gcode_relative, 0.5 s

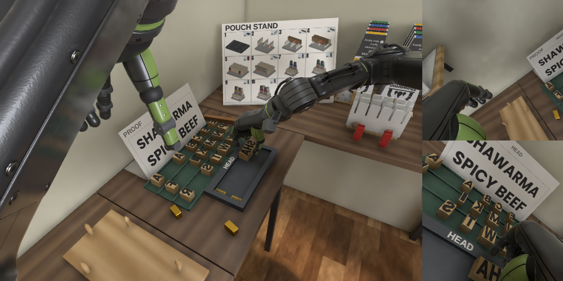R 455 -225 47, 5 0 -100, 100 -5 5, 26, tips 15 18 125, 15 75 125, 6 44 73, -10 40 65, -22 39 57. L 448 115 352, 0 0 -100, -100 0 0, 96, tips 15 12 123, 21 -106 124, 4 -106 125, -13 -107 122, -28 -104 102. Base. Camera 240 256 514, 44 -63 -64, -85 -52 -7

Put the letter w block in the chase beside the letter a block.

T1 G91 G1 X50.0 Y6.1 Z10.3 A0.1 B0.1 C1.8 S25.5
T1 M100 (little) 0.5 -0.4 2.6
